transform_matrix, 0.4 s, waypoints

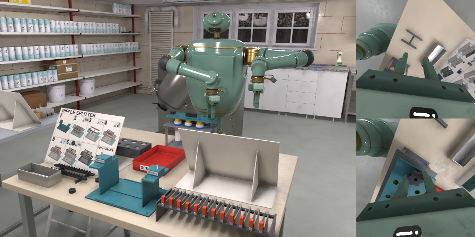R 336 79 212, 0 0 -100, 74 68 0, 36. L 342 325 299, 0 0 -100, 96 30 0, 40. Base. Camera 1939 570 663, -88 -38 -27, -40 92 1
right matrix: -0.678 0.735 -0.003 0.336 0.735 0.678 0.003 0.079 0.004 0.000 -1.000 0.212; gripper: 0.036
left matrix: -0.296 0.955 -0.004 0.342 0.955 0.296 0.000 0.325 0.001 -0.004 -1.000 0.299; gripper: 0.040
base: 0.000 0.000 0.000

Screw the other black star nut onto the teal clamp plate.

right matrix: -0.493 0.870 -0.002 0.337 0.870 0.493 0.004 0.078 0.004 0.001 -1.000 0.211; gripper: 0.031
